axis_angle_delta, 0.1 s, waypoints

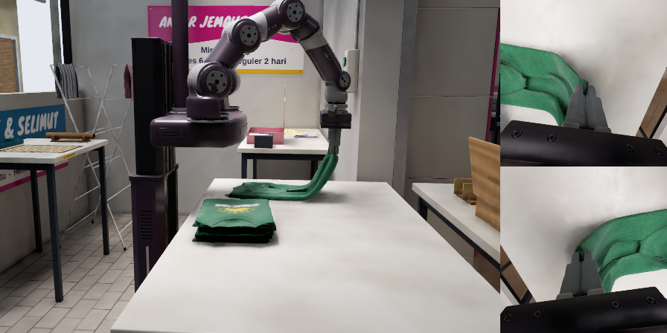R 442 22 177, -1 0 -100, -100 7 1, 4. L 454 173 176, 0 1 -100, 100 -8 0, 5. Base. Camera 251 -1515 400, -5 98 -18, 100 6 1

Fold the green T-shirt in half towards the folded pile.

right position: 0.0 -0.1 -0.1; gripper: 0.6
left position: 0.1 -0.1 -0.1; rotation: 0.12 -0.99 -0.06 0.1; gripper: 0.0
base: -0.2 0.0 0.0
